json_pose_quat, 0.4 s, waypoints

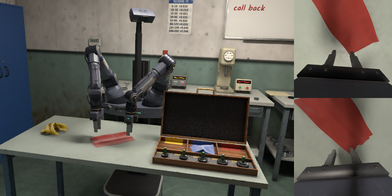R 504 -129 67, 1 5 -100, 100 1 1, 45. L 502 76 67, 0 -5 -100, -100 -1 0, 45. Base. Camera 1863 431 636, -95 -18 -24, -19 98 3
{"right": {"position": [0.504, -0.129, 0.067], "rotation": [0.014, -0.705, -0.709, -0.018], "gripper": 0.045}, "left": {"position": [0.502, 0.076, 0.067], "rotation": [0.017, 0.709, -0.705, 0.017], "gripper": 0.045}, "base": [0.000, 0.000, 0.000]}

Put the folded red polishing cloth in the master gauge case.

{"right": {"position": [0.458, -0.112, 0.084], "rotation": [0.019, -0.854, -0.519, -0.033], "gripper": 0.042}, "left": {"position": [0.543, 0.055, 0.086], "rotation": [0.034, 0.521, -0.853, 0.020], "gripper": 0.043}}
